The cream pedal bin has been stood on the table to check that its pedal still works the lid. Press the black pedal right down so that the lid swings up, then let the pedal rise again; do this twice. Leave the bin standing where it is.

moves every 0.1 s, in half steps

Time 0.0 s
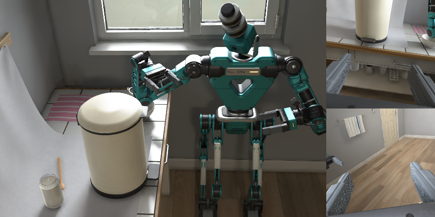C536 R497722600557514419419497442094e464782674 L589759580402521502504507600094e672797624

hold
R500494500 L500494500
R500482500e500482500 L500482500e500482500
R500466500e503466500 L500466500e501466502
R500454500e500456500 L500454500e500456500
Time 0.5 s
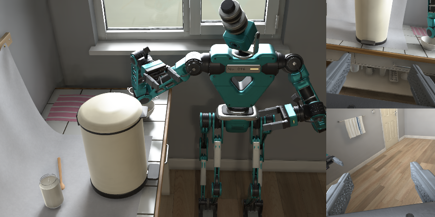C536 R497716600557514419419497442094e463778674 L589753580402521502504507600094e672793623

R500448500e494448499 L500448500e501454494
R500454500e496452498 L500454500e500456497
R500458500e500458500 L500460500e500460500
R500460500e500462500 L500462500e501460502
R500466500e503466500 L500464500e500462503
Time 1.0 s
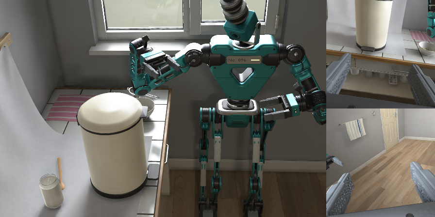C536 R497704600557514419419497442094e462765674 L589741579402521502504507600094e672781623

R500478500e510478502 L500476500e499470508
L500492500
hold
hold
hold
hold
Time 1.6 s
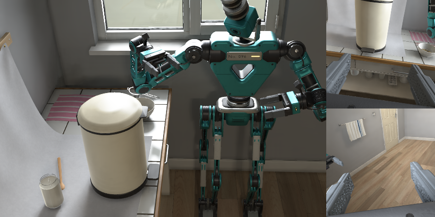C536 R497702600557514419419497442094e464762674 L589739580402521502504507600094e672777624

R498512494503504503487
R497530484508508506473
R497552474515514511500
R498568466520520515461
R498574463521522516500
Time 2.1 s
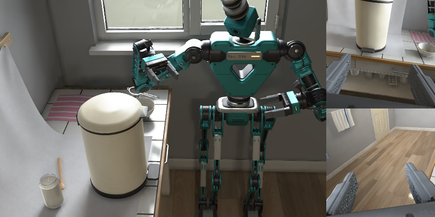C536 R496713594547526416413496450074e464762677 L589739580402521502504507600094e672777624

R497574461520522518466
R499572462522522518500
R501572463522522518471
R499572462521524516500
R499572462521524516475
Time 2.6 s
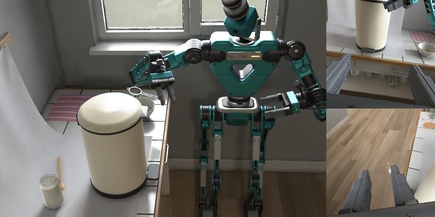C536 R496733583522549416406489468029e460754680 L589739580402521502504507600094e672777624

R501572463521522516500
R500568466520520518480e464398481
R498554473517518514500e468386477
R496540480513514510500e478364479
R494532484509512508500e494340477
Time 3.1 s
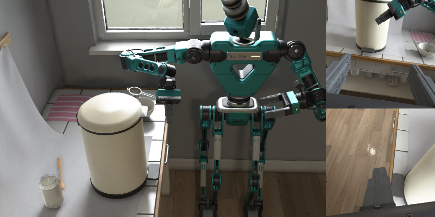C536 R496750575500565424404480483000e451725675 L589739579402521502504507600094e672777624

R496536485510512510500e513338459
R495546478515516511500e530354426
R497560471517518512500e543392398
R496566470519520513500
R491570471521522516500
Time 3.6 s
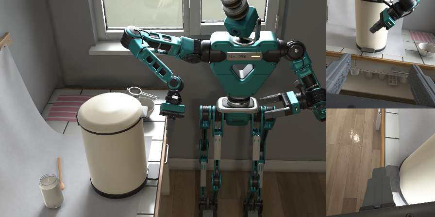C536 R494764568481574435405470494000e460691653 L589739579402521502504507600094e672777624

R490570472521522516500
R487570475521522516500
R479570478521522516500
R475570479520520518500
R474562485518518516500e530546439
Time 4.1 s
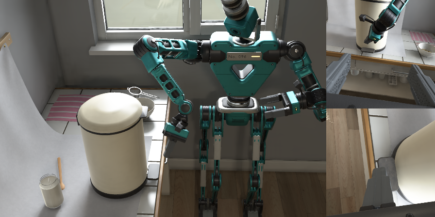C536 R490784561457580458411455506000e476691624 L589739580402521502504507600094e672777624

R472550492516516513500e518544459
R476536496512512508500e516530472
R486520499507508505500e512516483
R493510501503504503500
hold
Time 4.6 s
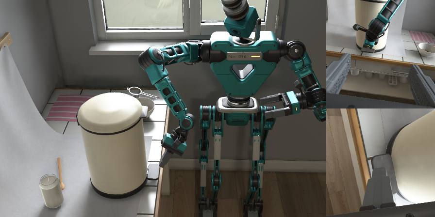C536 R485793560447579471416447510000e480699617 L589739579402521502504507600094e672777624

hold
hold
R499498498
Re498502504 L500506500e500506500
Re498506507 L500514500e500514500
Re496508508 L500522500e500522500
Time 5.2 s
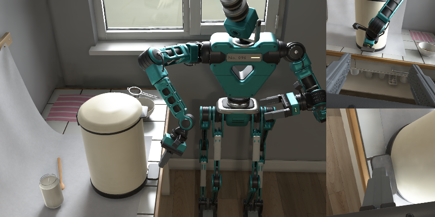C536 R484793560447579470416447510000e480699618 L589741580402521502504507600094e672779624

Re496512511 L500528500e500530500
Re496514514 L500534500e500534500
R500498500e494516515 L500536500e502536499
Re494516515 L500534500e502536499
Re496516514 L500532500e499534498
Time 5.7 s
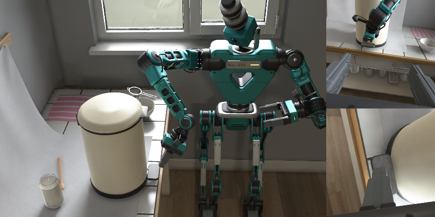C536 R485793560447579470416447510000e478703621 L589750580402521502504507600094e672788624

Re496514511 L500528500e499530498
Re499512508 L500524500e500524500
R500502500 L500516500e500514500
Le500506500
hold
hold
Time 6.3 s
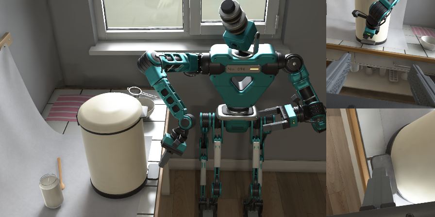C536 R485793560447579470416447510000e478706624 L589755580402521502504507600094e672794624

R480510501
R460520502
R464530501
R480534501
R491534502
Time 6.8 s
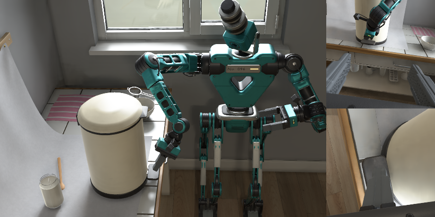C536 R478799560447579470416447510000e475709624 L589755580402521502504507600094e672794624

R497530500
R502528499
R502532499
R500540500
R500546500
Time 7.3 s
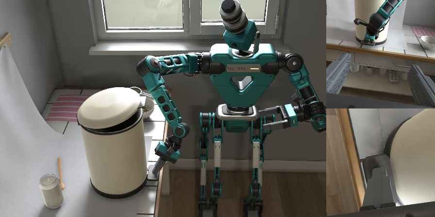C536 R477804560445578470417446511000e476712622 L589755580402521502504507600094e672794624

R500546500
R500542500
R502536499
R502530499
hold
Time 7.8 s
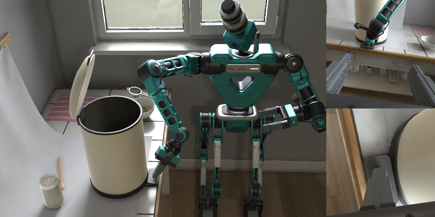C536 R477809560445578470417446511000e477715620 L589755580402521502504507600094e672794624

hold
hold
R501512502
R501504502
R503494500
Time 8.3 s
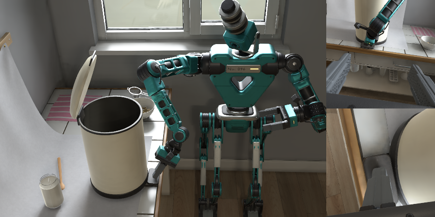C536 R477809560446579470416446511000e477715620 L589755580402521502504507600094e672794624

R501484502
R500478500
R500478500
R500484500
R500486500
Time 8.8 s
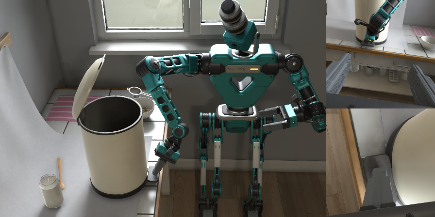C536 R477804560447579470416447510000e476712622 L589755580402521502504507600094e672794624

R500488500
R500490500
R499490498
R499490498
R500492500
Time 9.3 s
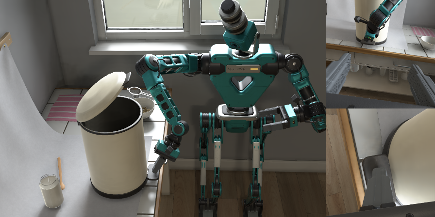C536 R477801560447579470416447510000e476710624 L589755580402521502504507600094e672794624

R500494500
R500496500
hold
hold
hold
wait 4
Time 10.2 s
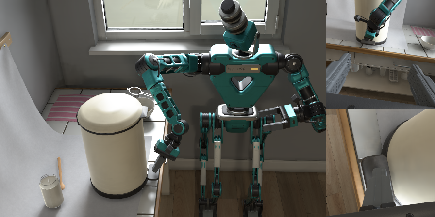C536 R477800560447579470416447510000e476709624 L589755580402521502504507600094e672794624

R500512500
R500524500
R500528500
R500534500
R500542500
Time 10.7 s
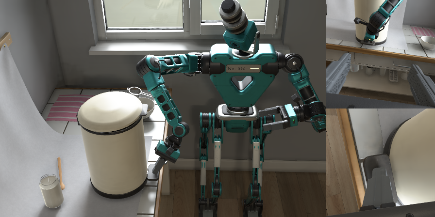C536 R477803560446578470416446511000e476711622 L589755580402521502504507600094e672794624

R500546500
R500546500
R500542500
R500536500
R500530500e494516499
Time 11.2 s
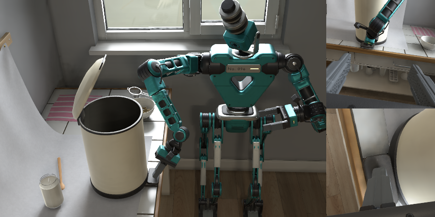C536 R477809560445578470417446511000e477715619 L589755580402521502504507600094e672794624

Re494514499
hold
hold
hold
R501512502
R501502502
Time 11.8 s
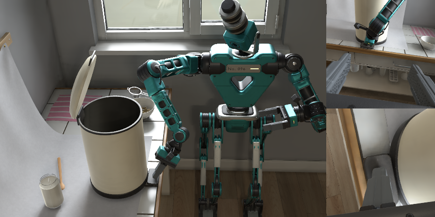C536 R477809560445578470417446511000e477715620 L589755580402521502504507600094e672794624

R501488502
R501474502
R498466501
R498466501
R501464502
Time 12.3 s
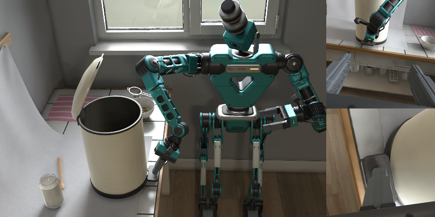C536 R477802560447579470416447510000e475711623 L589755580402521502504507600094e672794624

R508458501500500500540
R524446504500500500540
R543440508500500500540
R557444513500500500540e511476504
R564450512501500502540e507492499
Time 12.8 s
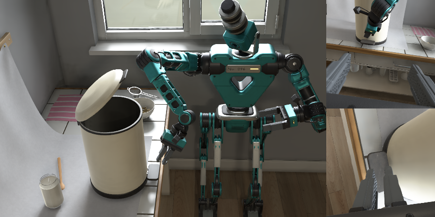C536 R486788562447579470416447510020e477703626 L589755580402521502504507600094e672794624

R565456514503500500540e515490493
R568460514502500499540e518490488
R564462512500500500540e515494487
R554470512500500500540e518494488
R538480508500502500538
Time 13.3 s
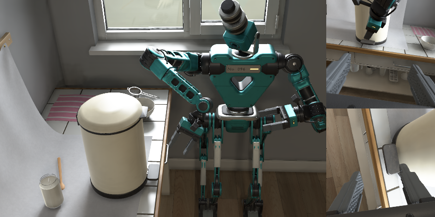C536 R504777566447580471416447510065e481701624 L589755580402521502504507600094e672794624

R522486505
R510494502500500500500
hold
hold
hold
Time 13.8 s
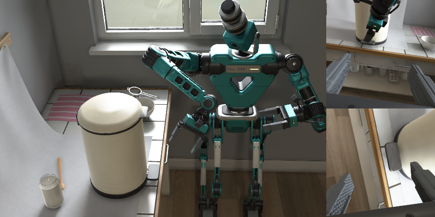C536 R507775567447579471416447510094e483700623 L589755580402521502504507600094e672794624

hold
hold
hold
hold
hold
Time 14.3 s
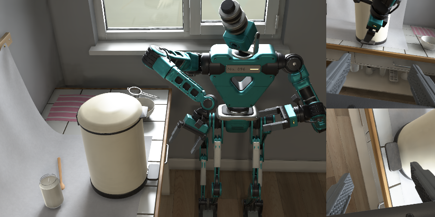C536 R507775567447579471416447510094e483700623 L589755580402521502504507600094e672794624

hold
hold
hold
hold
hold
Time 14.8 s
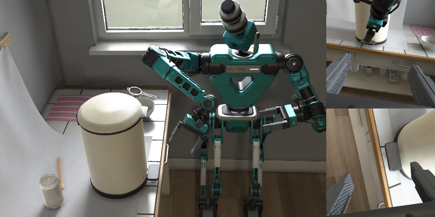C536 R507775567447579471416447510094e483700623 L589755580402521502504507600094e672794624

done
